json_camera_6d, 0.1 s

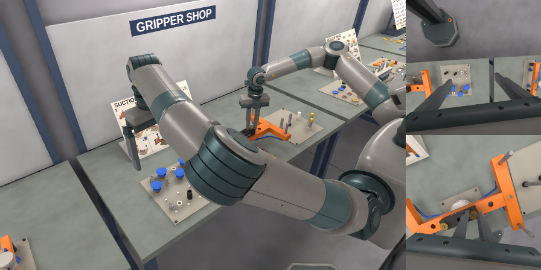R 236 -43 1317, 1 81 59, 99 -9 10, 25. L -132 56 791, 2 80 59, -73 42 -55, 128. Base. Camera 887, -2 -81 -59
{"right": {"position": [0.236, -0.043, 1.317], "rotation": [-0.136, -0.583, 0.801, 0.991, -0.092, 0.101], "gripper": 0.025}, "left": {"position": [-0.132, 0.056, 0.791], "rotation": [0.688, 0.422, -0.590, -0.725, 0.418, -0.548], "gripper": 0.128}, "base": [0.000, 0.000, 0.000]}

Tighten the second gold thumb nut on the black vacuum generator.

{"right": {"position": [0.235, -0.043, 1.317], "rotation": [0.442, -0.535, 0.720, 0.897, 0.251, -0.364], "gripper": 0.000}, "left": {"position": [-0.132, 0.056, 0.791], "rotation": [0.688, 0.422, -0.590, -0.725, 0.418, -0.547], "gripper": 0.128}, "base": [0.000, 0.000, 0.000]}
